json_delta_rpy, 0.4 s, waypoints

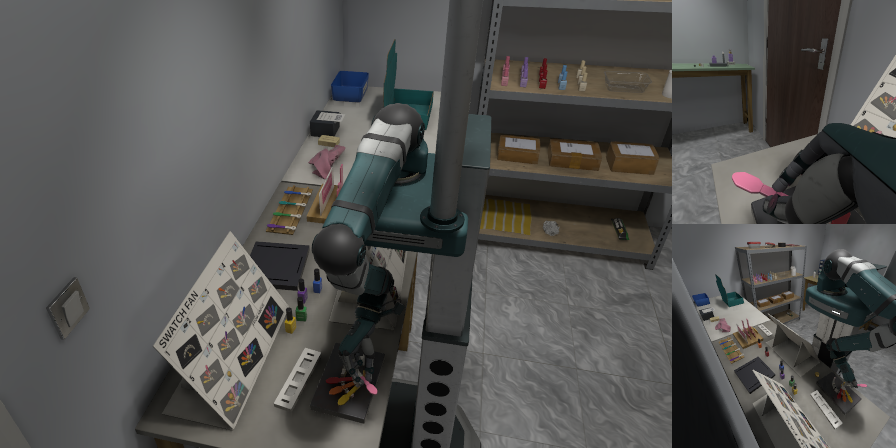R 79 285 99, -37 49 -79, 75 66 6, 0, tips 16 37 124, 16 57 125, 6 45 63. Base. Camera -74 1110 1193, 20 -77 -60, -97 -23 -3

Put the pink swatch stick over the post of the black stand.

{"arm": {"position": {"x": -38.9, "y": -11.8, "z": -11.8}, "rotation": {"roll": -4.7, "pitch": 2.9, "yaw": 5.9}, "thumb": {"thumb_x": 1.8, "thumb_y": 13.2, "thumb_z": -4.4}, "index": {"index_x": 1.8, "index_y": -12.7, "index_z": -5.4}, "middle": {"middle_x": 0.0, "middle_y": 0.0, "middle_z": -0.2}}, "base": {"forward": 0.2, "left": 0.0, "turn_left": 0.0}}
